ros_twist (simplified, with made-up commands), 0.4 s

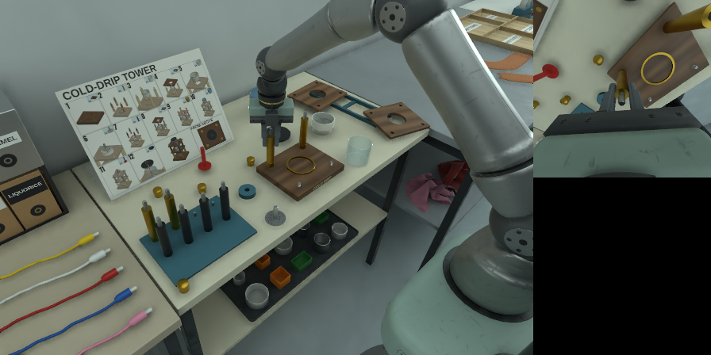R 630 26 113, 1 0 -100, -63 -78 -1, 21. Base. Camera 30 561 690, 56 -49 -66, -65 -76 1

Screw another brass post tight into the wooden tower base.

twist: {linear: {x: 0.001, y: 0.002, z: 0.000}, angular: {x: 0.03, y: 0.01, z: -2.06}}
gripper: {position: 0.015}
cmd_vel: {linear: {x: 0.000, y: 0.000}, angular: {z: 0.000}}
